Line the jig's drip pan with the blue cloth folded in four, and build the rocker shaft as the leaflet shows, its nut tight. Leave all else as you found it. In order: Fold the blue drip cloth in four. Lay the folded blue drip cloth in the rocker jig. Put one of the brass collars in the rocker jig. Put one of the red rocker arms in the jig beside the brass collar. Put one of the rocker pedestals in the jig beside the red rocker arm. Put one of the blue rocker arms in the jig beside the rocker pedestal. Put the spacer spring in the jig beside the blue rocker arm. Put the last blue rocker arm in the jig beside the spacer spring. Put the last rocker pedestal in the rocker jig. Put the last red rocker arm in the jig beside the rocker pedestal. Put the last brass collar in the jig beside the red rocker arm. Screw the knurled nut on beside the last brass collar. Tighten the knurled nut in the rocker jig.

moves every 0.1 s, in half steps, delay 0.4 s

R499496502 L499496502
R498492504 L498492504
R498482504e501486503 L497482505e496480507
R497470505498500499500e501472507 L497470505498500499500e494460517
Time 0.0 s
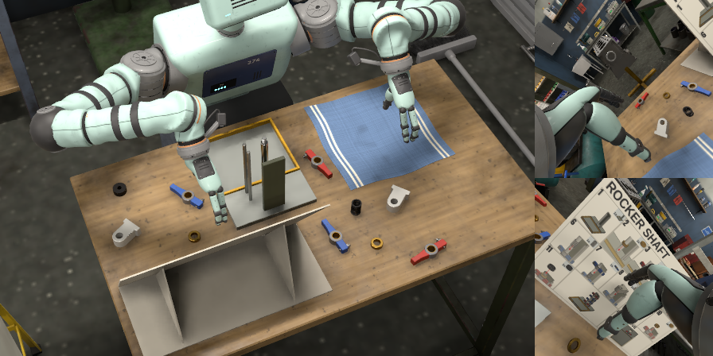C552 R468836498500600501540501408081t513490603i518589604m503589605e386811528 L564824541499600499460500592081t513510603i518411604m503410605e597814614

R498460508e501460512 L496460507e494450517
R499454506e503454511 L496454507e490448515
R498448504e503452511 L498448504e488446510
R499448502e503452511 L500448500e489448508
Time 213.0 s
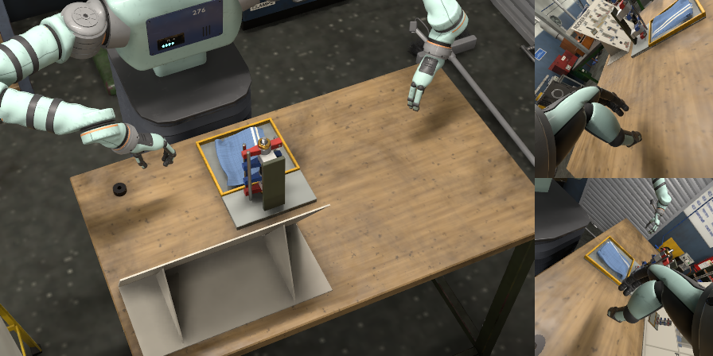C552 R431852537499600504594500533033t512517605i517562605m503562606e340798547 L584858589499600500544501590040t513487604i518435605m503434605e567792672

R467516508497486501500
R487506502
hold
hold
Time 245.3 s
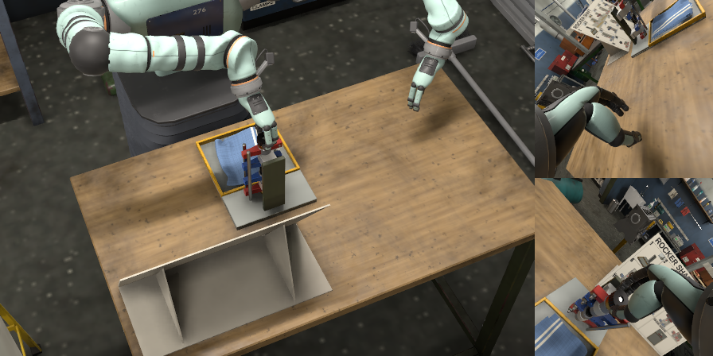C552 R494832538500600502537502407024t512520604i518556605m503557605e412770541 L584858589499600500544500590040t513487604i518435605m503434605e567792672

R498496504499522502500
R496496503499504502500t503527490i499482493
R496496503t503524492i500484494m500492497
Rt502522493i500485495
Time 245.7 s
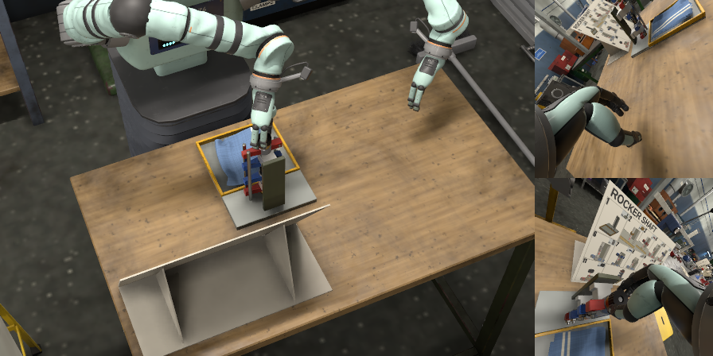C552 R494832538502600501464502407023t514520604i518556605m503557605e430762558 L585858590498600500544500590040t513487604i518435605m503434605e567792672

Rt501517495i499488496m500494498
Ri499489497m501495498
R496496503t501516496
hold
hold
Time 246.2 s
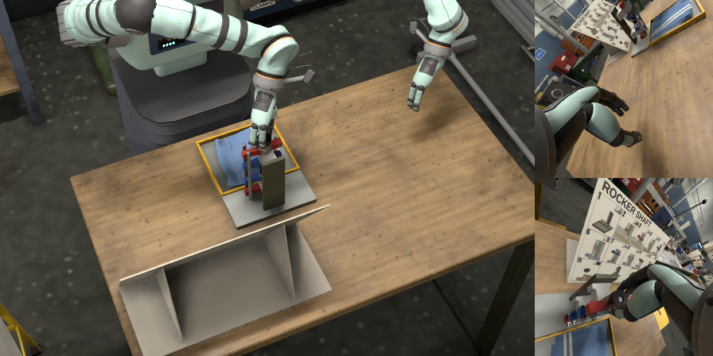C552 R494832538501600501460501408023t514520604i518556605m503556605e433762560 L584858589499600500544500590040t513487604i518435605m503434605e567792672

R496494503500480500500t500513497i500491498m500495499
R496494503500458500500t500504499i500497499m500498499
R496496503500428500500t500499500i500501500m500501500
R498496504500402500500m500501500
R498498504501392498500t499498500i500501500m500502500
R496498503501392498500t499497500i500502500m500502500
R496498503501392498500t499496500i500503500m500504500
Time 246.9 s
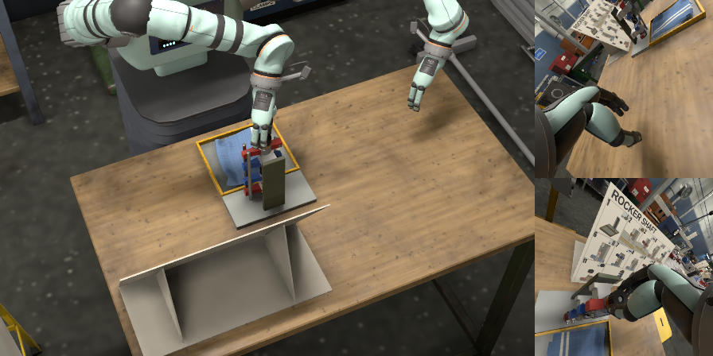C552 R494832538500600501475501403025t515520605i518557606m503557605e430762557 L585858589498600500545500590040t513487604i518435605m503434605e567792672

R496500503500390500500t500497500
R497498501500390500500t499499500m500502500
R496498500503390499500
R496498500503390499500
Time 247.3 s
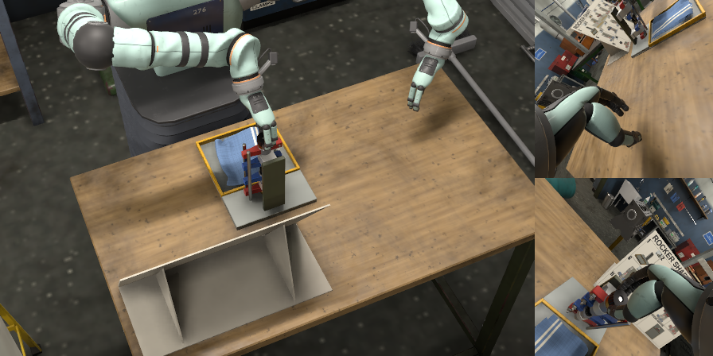C552 R494832538499600501550501413029t515518605i518560606m503560605e411770541 L584858589499600500544500590040t513487604i518435605m503434605e567792672

R497500501503390499500t499501500
R496500503503390499500
R496498503503390499500
R498498504502390501500
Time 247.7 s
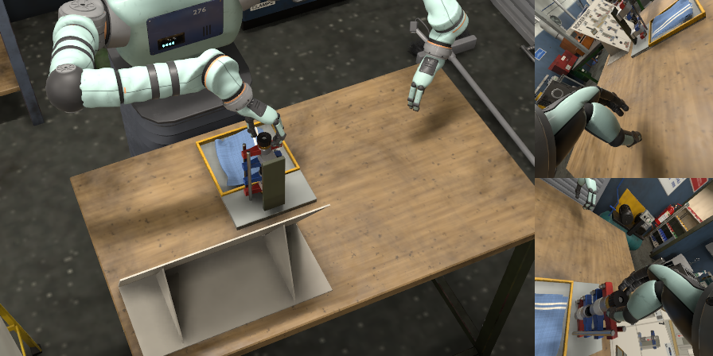C552 R494832539498600499598502479035t514515605i518563606m503563605e398788530 L584858589498600500544500590040t513487604i518435605m503434605e567792672

R498498504502398501500
R498496504503434499500
hold
R495498504
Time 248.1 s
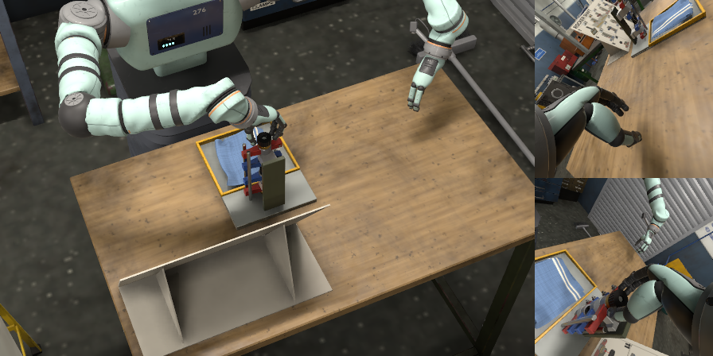C552 R494832539499600498581502559034t513516605i518563606m503563605e404802528 L584858589499600500544500590040t513487604i518435605m503434605e567792672

hold
hold
hold
R498498499499502502500t500505500i500493500m500495500
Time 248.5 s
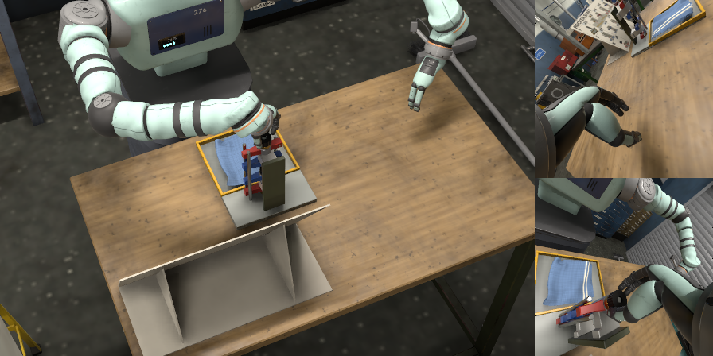C552 R494832540500600499543500590034t513516605i518563606m503563605e416805531 L585859589498600500545500590040t513487604i518435605m503434605e567792672

R497500496499506502500e504508500
R496500498499516502500t500505500i500493500m500495500e497518496
R497498501500532500500t500501500i500497500m500499500
R497498501500566500500t501515496i500488496m500496498
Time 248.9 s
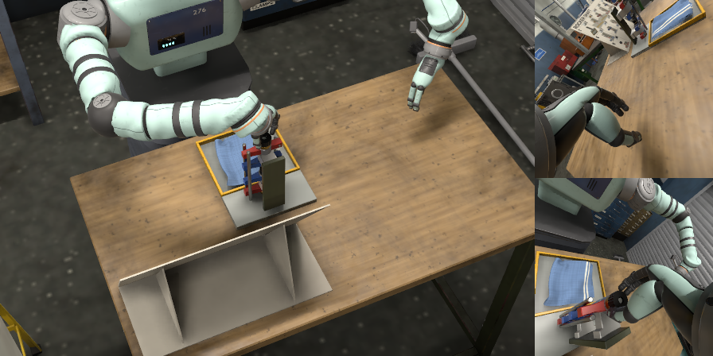C552 R494832540500600499544501590034t513516605i518563606m503563605e416805531 L584858589499600500544500590040t513487604i518435605m503434605e567792672

R497498501500598500500t503528490i499480493m501492497
R497498501498610499500t505534486i499476491m501490496
R497498501499612497500t505532487i498477491
R498496504499614497500i497476491m500490497
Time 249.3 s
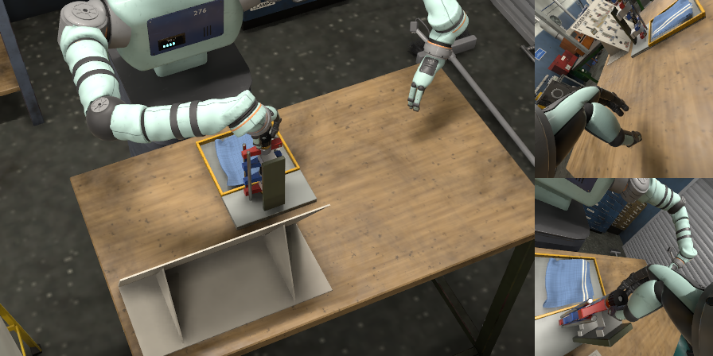C552 R494832539499600499555502583027t512519605i518558606m503558606e414807530 L585858589498600500545500590040t513487604i518435605m503434605e567792672

R498496504501614498500t506530489i497478492
R497498501500612500500t506527490i500480493m500492498
R498498499498612499500t504525491i502481494m501494498
R498498499498614499500t504522493i499484495m501495498
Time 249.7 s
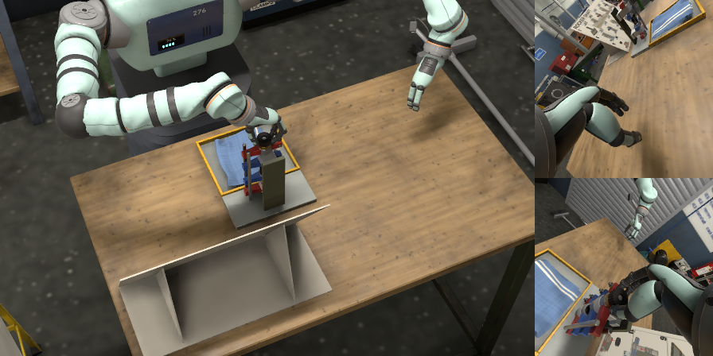C552 R494833538497600499598503519023t511521604i520557606m504557605e400800528 L584858589499600500544500590040t513487604i518435605m503434605e567792672

R498498499497616501500t504519495i500486496m500496499
R498498499496616503500t503517495i500487496m500497499
R497498496497614501500e600438590
R497498496497614501500t503516495i500488496m500498499
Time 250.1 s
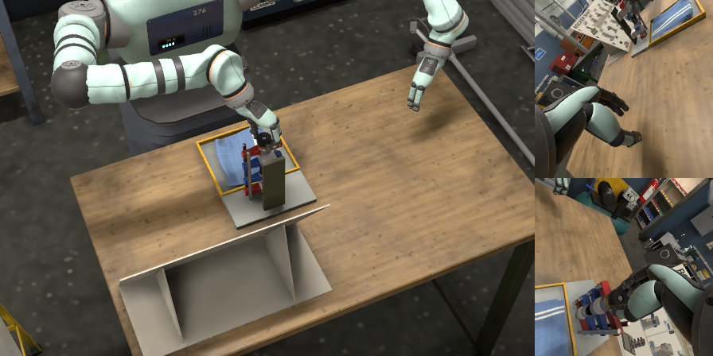C552 R494833538498600502579502438023t512520605i517557606m503556605e403782533 L584858589498600500544500590040t513487604i518435605m503434605e567792672

R497498496496608503500t504519495i500488496m500497499
R498498499497568501500t505525493i500485496m500496499
Rt506531489i499482494m501494498
Rt507531488i499480493m501493497
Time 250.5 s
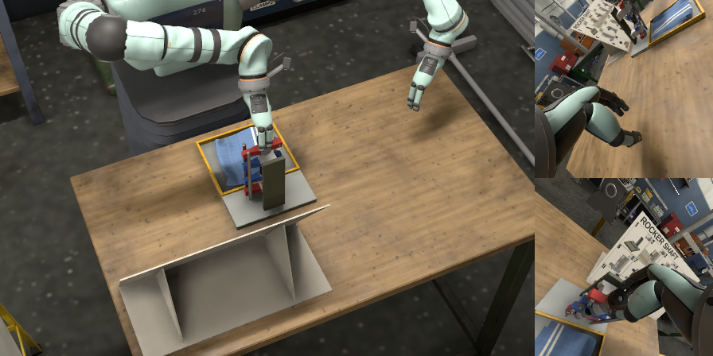C552 R493833537500600502503502400024t512519605i517556605m503556605e422766549 L584858590499600500544500590040t513487604i518435605m503434605e567792672

R497498496499500502500t507529489i498481493
Rt507527491i499483494m500495498
Rt507526492i499484495m500496499
R497498496500498500500t505519495i500489496m500497499
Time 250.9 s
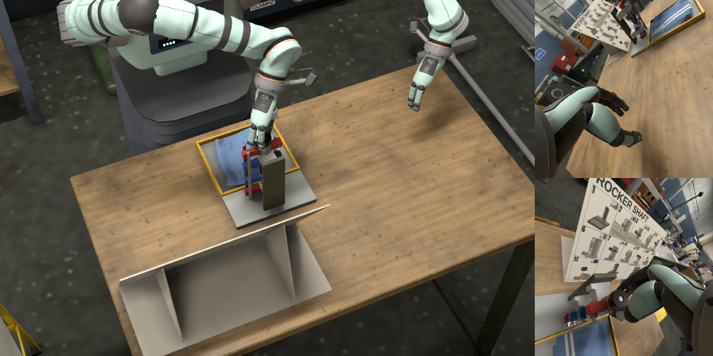C552 R493833538501600501454501411024t511520604i518556606m503556605e434763560 L585858590498600500545500590040t513487604i518435605m503434605e567792671

R497498496500482500500t502507499i499496499m500499500
R497498496500458500500t499500500i499500500m500501500
R497498496500428500500t499499500i499501500
R497498501502402501500t499499500i500502500m500502500e425528423
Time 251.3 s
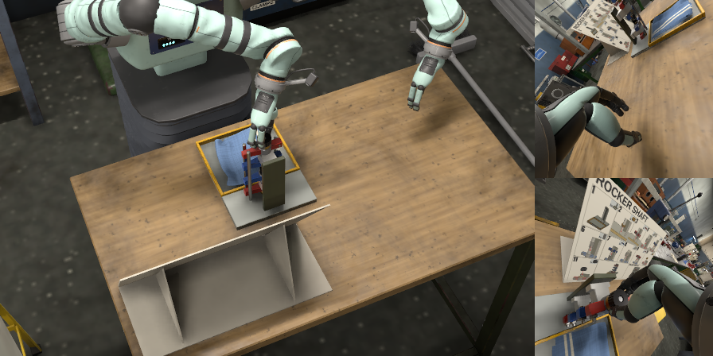C552 R493833538500600501454501411024t511519605i518556606m503555604e435763561 L584858590499600500544501590040t513487604i518435605m503434605e567792671

R496498503502392501500t499499499i500503500m500503500
R496496503501390498500t499497499i500506500m500505500
R495496504501388498500t500499499i500505500
R496496503501388498500t501500500i500503500
